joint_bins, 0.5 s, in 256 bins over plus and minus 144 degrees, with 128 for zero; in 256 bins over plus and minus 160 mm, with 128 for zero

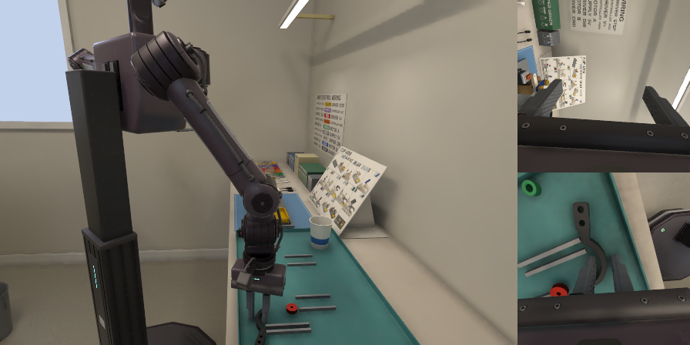R joints 91 135 -145 92 -36 -3 17, -15 -564 880, 0 0 -100, -49 87 0, 21. L joints 29 106 -81 121 46 34 -12, 429 303 1241, 71 -71 0, 0 0 100, 110. Torso joints 916. Base. Camera -413 -919 1349, 72 65 -26, 67 -74 2

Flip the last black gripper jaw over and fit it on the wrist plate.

128 128 128 128 128 128 128 32 128 128 128 128 128 128 128 255 128 128 128 128
